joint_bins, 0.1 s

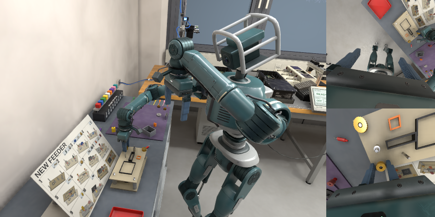R joints 61 40 -68 88 -112 91 -101, 502 -221 82, 0 0 -100, 58 81 0, 32. L joints 118 27 -76 89 -63 116 -109, 403 105 476, 0 0 -100, 0 -100 0, 110. Torso joints 454. Base. Camera 721 656 824, -39 -79 -48, -91 41 5

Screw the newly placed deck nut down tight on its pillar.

128 128 128 128 128 128 127 74 128 128 128 128 128 128 128 255 128 128 128 128
